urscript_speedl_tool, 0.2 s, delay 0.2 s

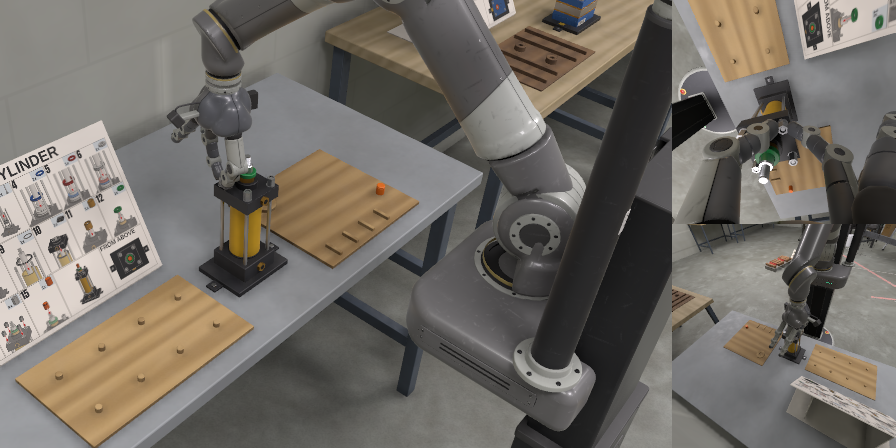R -121 882 1253, 0 100 0, -55 0 83, 10, tips 0 -19 176, 30 125 157, 0 14 179, -30 125 157. Base. Camera 1101, 6 62 79, 100 -10 0

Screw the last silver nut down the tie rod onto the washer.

speedl(in_tool([-0.004, -0.002, 0.000, 0.00, 0.01, 2.03]), a=5)
rq_move(255)
set_thumb([0.000, 0.003, 0.002])
set_index([0.000, -0.011, 0.008])
set_middle([0.000, -0.001, 0.002])
set_ring([0.000, -0.009, 0.005])
set_base([0.000, 0.000, 0.00])
